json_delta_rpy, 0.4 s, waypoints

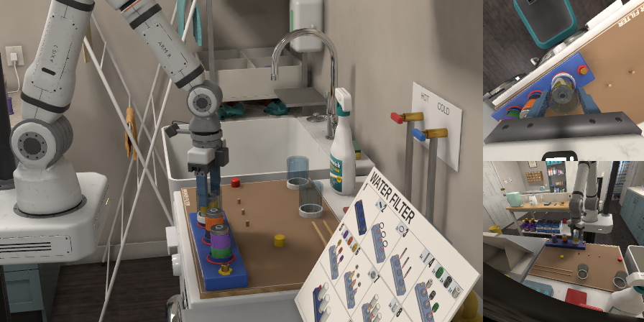R 429 -57 112, 0 0 -100, 40 92 0, 57. Base. Camera 450 -1549 708, 3 94 -33, 100 -5 -3

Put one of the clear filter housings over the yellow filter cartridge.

{"arm": {"position": {"x": 0.2, "y": -1.0, "z": -2.7}, "rotation": {"roll": 0.0, "pitch": 0.0, "yaw": -18.3}, "grip": 0.43}, "base": {"forward": 0.3, "left": 0.0, "turn_left": 0.0}}
